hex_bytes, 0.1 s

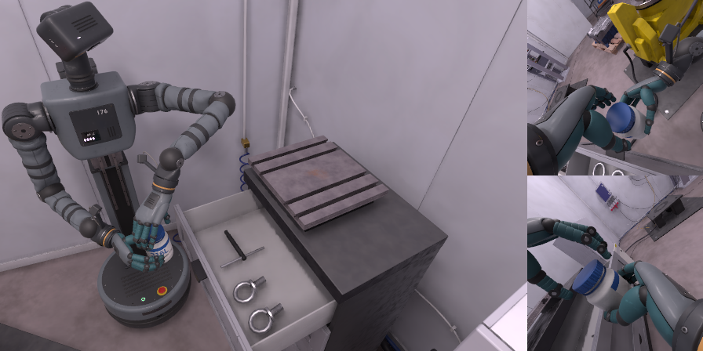R -275 810 610, 96 14 25, 25 6 -97, 63, tips 10 9 124, 21 85 125, 3 87 125, -12 88 122, -28 79 109. L -276 736 608, 4 100 1, 52 -3 85, 84, tips 15 3 124, 21 -96 125, 4 -96 126, -12 -96 122, -27 -96 107. Camera 1017, 3 65 76, 100 -4 0

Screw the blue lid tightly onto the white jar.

80080080080080080080880080080080080080080080080080080080080080080080180E8057F47F86631FE800800800800800800800800800800800800800800800
